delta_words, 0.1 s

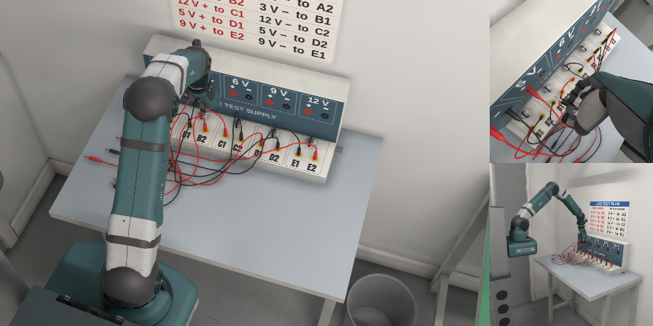R -137 1326 1079, -55 78 31, 77 61 -16, 0, tips 17 36 106, 21 55 108, 7 45 62. Base. Camera 1517, 0 83 55, 100 0 0

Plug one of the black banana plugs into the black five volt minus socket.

R right 18 down 23 away 20 tipnear 1 cw 4 tipleft 1t503514492i500486490m500499501 B500500500
